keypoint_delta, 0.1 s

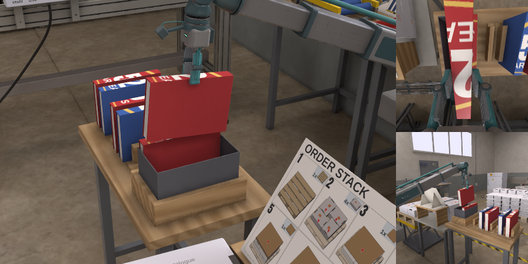R -14 569 1298, -10 99 -5, -44 0 90, 34. Camera 935, 0 50 87, 100 -1 0

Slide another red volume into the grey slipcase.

R499521503486500530515500470
